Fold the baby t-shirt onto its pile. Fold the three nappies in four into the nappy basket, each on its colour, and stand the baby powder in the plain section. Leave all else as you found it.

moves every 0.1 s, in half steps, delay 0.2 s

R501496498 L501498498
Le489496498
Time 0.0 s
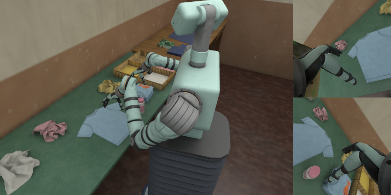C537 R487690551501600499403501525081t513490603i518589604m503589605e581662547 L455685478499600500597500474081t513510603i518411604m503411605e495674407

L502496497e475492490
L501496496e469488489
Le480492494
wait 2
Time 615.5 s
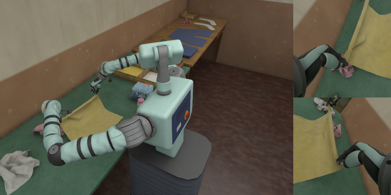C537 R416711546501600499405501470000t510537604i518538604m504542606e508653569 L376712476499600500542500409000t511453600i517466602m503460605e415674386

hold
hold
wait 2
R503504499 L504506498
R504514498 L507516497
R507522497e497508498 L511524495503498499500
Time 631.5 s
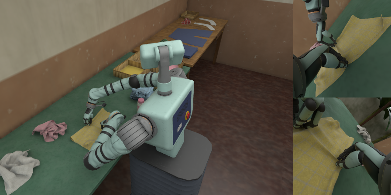C537 R407749509500600501452501412000t513531605i518545605m503542606e484682539 L437749493495600503586505450000t511465605i519461604m504462605e439712408

R504474501t504532484 L501474498501498503500i494516491
R505472496498500499500 L503472499i496517490
R503474495 L501474498
R500478500 L500480500
R500486500 L502486501t502505501i500495502m501497501
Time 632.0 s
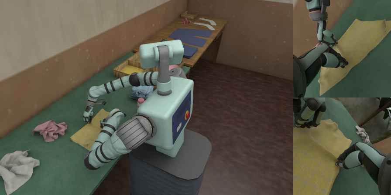C537 R407745509500600501452501412000t513531605i517541604m503541606e485679542 L436744493494600502587506451000t511458604i518463604m502462605e439712408

R501492498
R501496496 L501496498m501497500
R501496498
hold
Lt502499500i499501500m500501500
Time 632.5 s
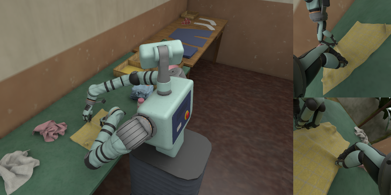C537 R407742509501600500452501412000t516532605i518542605m503540605e485678543 L436742493494600502587506451000t511460604i518460605m503459605e440712409

Lt502497499i499503499m500501499
Lt503494498i499504498m500502499
Lt503495498
Lt503494498i499505498m501503499
Lt504488494i499508496m501505497
hold
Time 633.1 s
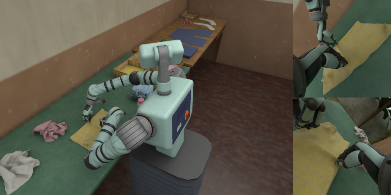C537 R406742509501600500452501412000t516532605i518542605m503540605e485678543 L436742493494600502587506451000t511459603i518461605m503459605e440712409

Lt503492497i499506498m501504498
Lt504484492i498510495m501506497
Lt504482491i498512494m501507496
Lt503487494i498509496m500506497
Lt503486494
Lt502503501i499498501m500501500
Lt501506502i498496502m501499501
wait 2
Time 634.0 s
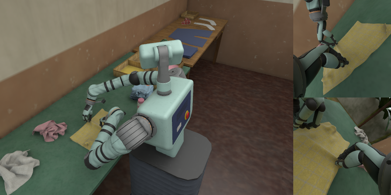C537 R406742509501600500452501412000t516532605i518542605m503540605e485678543 L436742493494600502587506451000t512458603i520463604m503459605e440712409

Lt501503501i499499500
Lt502502501
Lt502501500i499500500m500501499
Lt502497499i499502499m500502498
Lt503495498i499503498m500503498
Lt504488495i499509496m501506497
Lt505480490i499514493m501509495
Lt505479489
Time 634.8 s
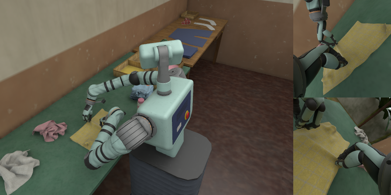C537 R406742509501600500452501412000t516532605i518542605m503540605e485678543 L436742493494600502587506451000t511459603i517461604m503458605e440712409

Lt504484492i498511495m500507496
Lt504488494i499509496m501506497
Lt503491496i499506497m501505497
Lt502503502i499498501m501501500
Lt502499500i499501500m500502499
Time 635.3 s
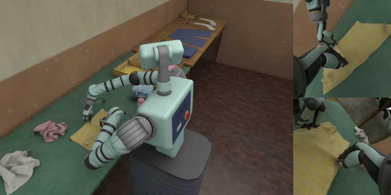C537 R406742509501600500452501412000t516532605i518542605m503540605e485678543 L436742493494600502587506451000t511458602i518462604m503458605e440712409

Lt503496499i500503499m500503499
Lt503498499i500502499m500503499
Lt502501500i499501500m501502499
Lt502505502i499498501m501500500
hold
Lt503495498i499504498m500504498
Lt503497499i500503499m500503498
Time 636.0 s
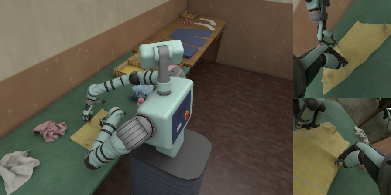C537 R406742509501600500452501412000t516532605i518542605m503540605e485678543 L436742493494600502587506451000t511459603i518460605m503458606e440712409

Lt503498499i500502499
hold
Lt502501500i499500500m501502499
Lt503499500
Lt503494498i499503498m501504498
Lt504488495i499508496m500506497
Lt504488495
Lt505484492i499511495m501508496
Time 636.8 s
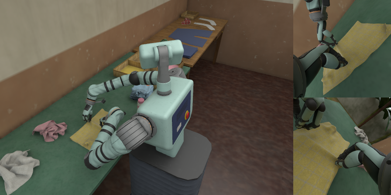C537 R406742509501600500452501412000t516532605i518542605m503540605e485678543 L436742493494600502587506451000t510459603i517461604m504457606e440712409

Lt505486493i499510495m501507496
Lt504487494i500509496
Lt504486494
hold
Lt505489495i501508497m502507497
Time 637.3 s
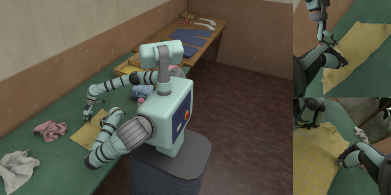C537 R406742509501600500452501412000t516532605i518542605m503540605e485678543 L436742493494600502587506451000t510458602i517462604m502458605e440712409

Lt506490496i501507497m502506497
Lt505492496i501506497
Lt503496499i500503499m501504498
Lt504490496i500507497m501506497
Lt504485493i499510496m501508496
Lt502505502i500497501m500501500
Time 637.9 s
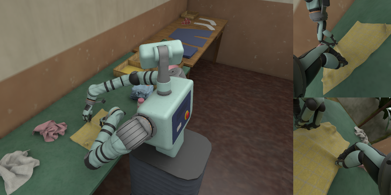C537 R406742509501600500452501412000t516532605i518542605m503540605e485678543 L436742493494600502587506451000t511458603i518461604m503457606e440712409

hold
Lt503498499i500502499m501504498
Lt503496499
Lt503493497i499505498m501505497
Lt504489495i499508497m500507496
hold
Lt503496499i499503499m500504498
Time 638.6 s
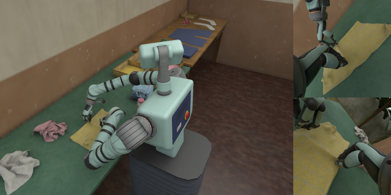C537 R406742509501600500452501412000t516532605i518542605m503540605e485678543 L436742493494600502587506451000t511458603i518461604m504457606e440712409

Lt502505502i500497501m501501500
hold
Lt503501500i500499500m501502499
Lt503502501i500499501
Lt502504501i500498501m500502499
Lt503499500i500501500m500503498
Lt503492497i499506498m501505497
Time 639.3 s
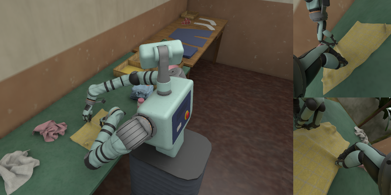C537 R406742509501600500452501412000t516532605i518542605m503540605e485678543 L436742493494600502587506451000t510459603i518461605m503457606e440712409

Lt503491497m501506497
Lt502501501i499499500m501502499
Lt502503501i500498501m500502499
Lt503495498i499504498m500505497
Lt504489495i499508496m500507496
hold
Lt504488494i499508496m501507496
Lt504487494i499508496
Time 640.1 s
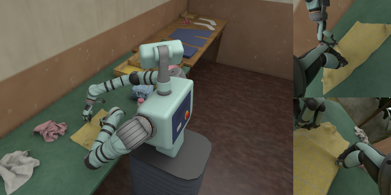C537 R406742509501600500452501412000t516532605i518542605m503540605e485678543 L436742493494600502587506451000t510458603i518462604m502457606e440712409

Lt504486493i498509496m502508496
Lt504485493
Lt501503501i498497501m501502499
Lt501502501i498499501m500503499
Lt501503501i499498501m499502499
Lt504485493i498511495m500508496
Lt502498499i499502499m500504498
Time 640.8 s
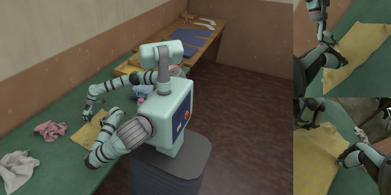C537 R406742509501600500452501412000t516532605i518542605m503540605e485678543 L436742493494600502587506451000t511458603i518461604m504457606e440712409

Lt503498499i499502499
Lt503497499i500502499
Lt504486493i499510495m501508496
Lt505483492i499511494m501509495
Lt504485493i499510495m501508496
hold
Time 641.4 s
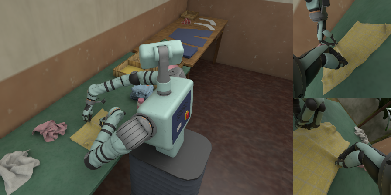C537 R406742509501600500452501412000t516532605i518542605m503540605e485678543 L436742493494600502587506451000t510457602i517462604m502457606e440712409

Lt504490496i499507497m503506497
Lt504491496i500506497
Lt505491497m502506497
Lt506489495i501507497
Lt505487494i500508497m500508496
Lt504488495
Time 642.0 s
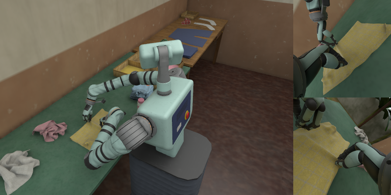C537 R406742509501600500452501412000t516532605i518542605m503540605e485678543 L436742493494600502587506451000t510458603i517462604m504456606e440712409

Lt504491496i499506497m501507496
Lt502506502i499496501m501501499
hold
Lt504489495i499507497m501507496
Lt505483491i498511494m501509495
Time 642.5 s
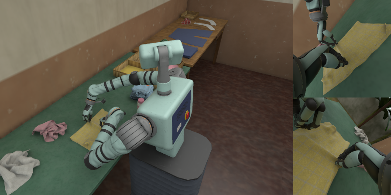C537 R406742509501600500452501412000t516532605i518542605m503540605e485678543 L436742493494600502587506451000t511457603i518462604m503457606e440712409

Li498511494m501510495
Lt501501501i498499501m500503499
Lt504484491i498510495m501510495
Lt504485492i498510495m501509495
Lt503496499i500503499m501505498
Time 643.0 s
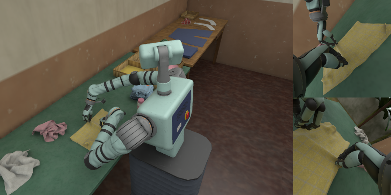C537 R406742509501600500452501412000t516532605i518542605m503540605e485678543 L436742493494600502587506451000t511457602i518462604m503456606e440712409

Lt503492497i499505498m500507497
Lt502503501i499498501m500503499
Lt502506502i500497501m500502499
Lt503500500i500501500m501503498
Lt503497499i500503499m501504498
Lt503499500i500501500
hold
Lt502502501i499499500m500503499
Lt502504501i500498500m500502499
Lt502505502i500497501
Lt503500500i499500500m501503498
Lt503498499i499501499
Lt503498499
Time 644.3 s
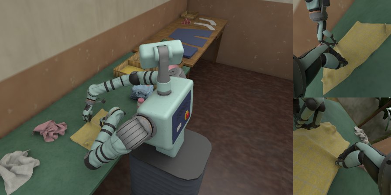C537 R406742509501600500452501412000t516532605i518542605m503540605e485678543 L436742493494600502587506451000t510459603i518461604m503457606e440712409

Lt504491496i499507497m500506497
Lt504485494i499510496m500508496
Lt505485493m501508496
Lt504490496i500506497m501506497
Lt503501501i500499501m501503499
Lt502503501i500498501m500502499
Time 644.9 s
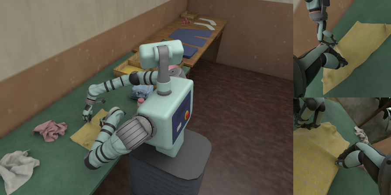C537 R406742509501600500452501412000t516532605i518542605m503540605e485678543 L436742493494600502587506451000t510458602i517463604m502457606e440712409

Lt502505502i499496501
Lt503492497i499506498m501506497
Lt503499500i499501499m501503498
Lt503500500
Lt502505502i500497501m501501499
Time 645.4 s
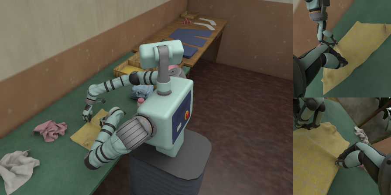C537 R406742509501600500452501412000t516532605i518542605m503540605e485678543 L436742493494600502587506451000t510458603i518462604m503457606e440712409

Lt504486494i499509496m501508496
Lt505483491i499512494m501509495
Lt504487494i499510496m501508496
Lt504489494i499508496
Lt505487494i500509496
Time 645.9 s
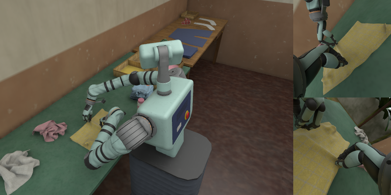C537 R406742509501600500452501412000t516532605i518542605m503540605e485678543 L436742493494600502587506451000t510457603i517462604m504456606e440712409

Lt506489495i501508497
Lt506485493i501510495m500510494
Lt506487494i501509496m500510495
Lt505491497i500505498m500508496
Lt505487495i499507497m500509496
Lt504495498i500502499m500506497
Lt504498500i501501500m500505498
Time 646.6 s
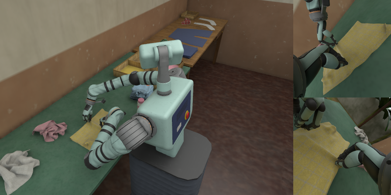C537 R406742509501600500452501412000t516532605i518542605m503540605e485678543 L436742493494600502587506451000t510458603i517462604m504456606e440712409

Lt505500500i502500500m501504498
hold
Lt503504501i500496501m501502498
hold
Lt503499500i500499500m501503498
Lt504489496i499506497m501507496
Lt504487495i499507497m501508496
Lt504493497i499503498m500506497
Lt504496499i500501500m500505498
Lt504494498i500503499m500506497
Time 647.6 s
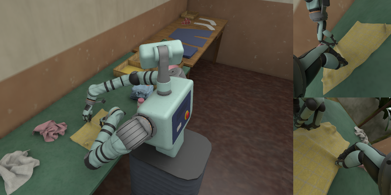C537 R406742509501600500452501412000t516532605i518542605m503540605e485678543 L436742493494600502587506451000t510459603i517463604m504456606e440712409

Lt505482491i499511494m501510494
Lt504491496i499505497m501507496
Lt503504501i500497501m501503499
Lt505486493i499507496m502509495
Lt506481490i499512494m502511494
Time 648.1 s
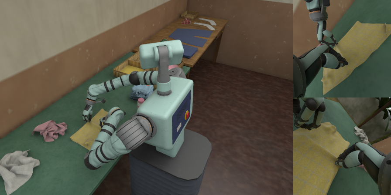C537 R406742509501600500452501412000t516532605i518542605m503540605e485678543 L436742493494600502587506451000t510457602i517464603m502456606e440712409

Lt506478488i498513493m501512493
Li498513493
Lt506478488
Lt504487493i499505497m497509495
L498496499499500497500t503509501i501489502m497496498
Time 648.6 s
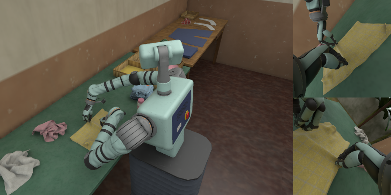C537 R406742509501600500452501412000t516532605i518542605m503540605e485678543 L436742493494600502587506451000t510457602i517464603m508454607e440712409

L496498499498500496500t503522503i501479503m497487499
L494500498498500496500t503528503i501477502m499487499
L497500498498498496500t503525503i501481502m499491499
L497502498499498494500i500488500m499492499
L497502498t500505500
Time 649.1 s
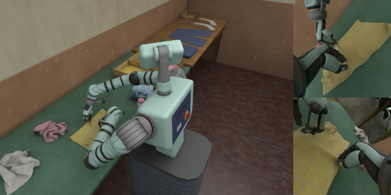C537 R406742509501600500452501412000t516532605i518542605m503540605e485678543 L435742493497600501587503451019t512476604i518445605m504443606e439712409

L498504499
L498506499i500498500e492492502
L498508499
L501510498
L501512498
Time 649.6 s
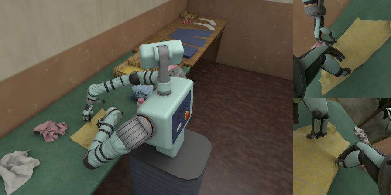C537 R406742509501600500452501412000t516532605i518542605m503540605e485678543 L434744493499600501587501451035t512484605i518437605m503437605e438711408

L501510498
L503506499
hold
hold
hold
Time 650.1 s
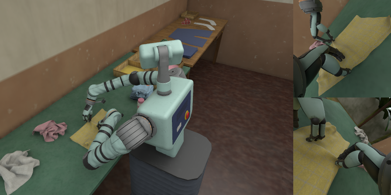C537 R406742509501600500452501412000t516532605i518542605m503540605e485678543 L434747493499600501587501451035t512484605i518437605m503437605e438711408

L500500500
hold
L500500500
hold
hold
hold
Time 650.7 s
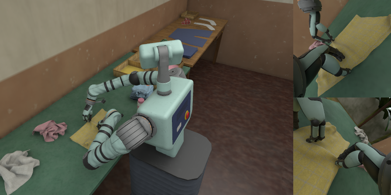C537 R406742509501600500452501412000t516532605i518542605m503540605e485678543 L434748493499600501587501451035t512484605i518437605m503437605e438711408

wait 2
L501500498
L501502498
L501502498
L503502499
L503502499
L501502498
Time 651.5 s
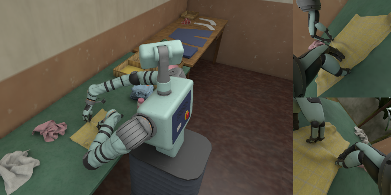C537 R406742509501600500452501412000t516532605i518542605m503540605e485678543 L434749493499600501587501451035t512484605i518437605m503437605e438711408

L501504498498500499500
hold
Lm500500501
hold
Lt501500500
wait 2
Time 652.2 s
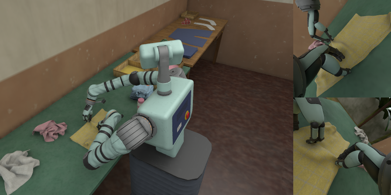C537 R407742509501600500452501412000t516532605i518542605m503540605e485678542 L434749493499600500587501451035t513485605i518437605m503437605e438711408

Lt500495500i500505500m500505500
L503502499
Lt500495500
Lt500495500i500505500m500505500
Lt500495500
Lt500495500i500505500m500505500
Lt500495500i500506500m500505500
Lt500495500i500501500m500505500
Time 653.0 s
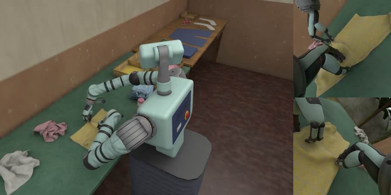C537 R407742509501600500452501412000t516532605i518542605m503540605e485678543 L434749493499600500587501451024t513479605i518440605m503443605e438711408

Lt500495499m500505500
L502504497t500494499m500505500
Lt500495500m500505500
Lm500505500
L501502498t500496500m500505500
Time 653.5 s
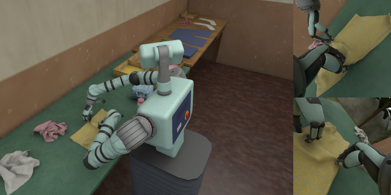C537 R407742509501600500452501412000t516532605i518542605m503540605e485678543 L434749493499600501587501451015t513473604i518440606m503450605e438711408

Lt500495500m500505500
Lt500494500m500506500
Lt500494500m500506500
Lt500493500m500501500
Lt500492499
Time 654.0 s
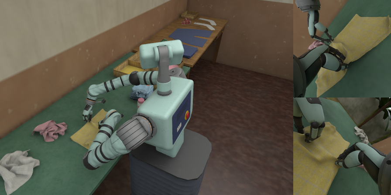C537 R407742509501600500452501412000t516532605i518542605m503540605e485678543 L434749493499600500587501451007t513468605i518441606m503456606e438711408

Lt501493497i500504499m500504498
L502504497t501488496i500508498m501507498
Lt501487495i500510498m501508497
hold
hold
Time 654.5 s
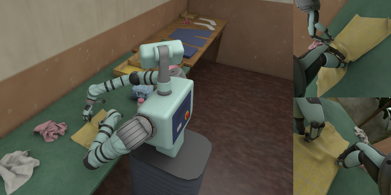C537 R407742509501600500452501412000t516532605i518542605m503540605e485678543 L434749493499600500587501451000t513464605i518444605m503457606e438711408

R503496499 L503500499t501479491i499511497m500510496
R503494499 L503494499t502470485i499517494m501513494
R503492499 L503486499t503469484i499517493m501513493
R503492499500498500500 L502476497
R503492499 L502472497
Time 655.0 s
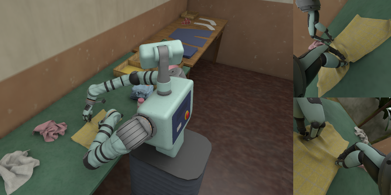C537 R407742509501600500452501412000t516532605i518542605m503540605e485678543 L434748493500600500587500451000t515460604i518448605m502459606e438711408

R503492499 L501472498m501511494
R501492498 L502474501
L503480499
L503488499m501511493
R503496499
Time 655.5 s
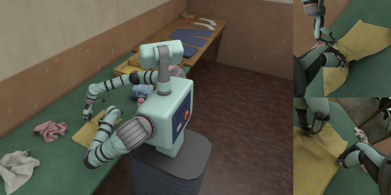C537 R407740509501600500453501412000t516532605i518542605m503540605e485677543 L434742493500600500587500451000t516459604i519448605m504460606e439711409

hold
hold
hold
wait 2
R501486498 L501486498
R501474498 L500474500
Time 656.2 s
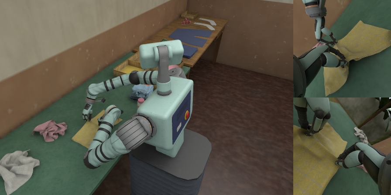C537 R407740509501600500453501412000t516532605i518542605m503540605e485677543 L434741493500600500587500451000t516459604i519447605m503462605e439711409

R501464498 L501464503e494492513
R501458498 L499458504e491490516
R501454498 L498454503e496492517
R500454500 L496450502m501508495e498494518
R500454500 L499450502e499494519
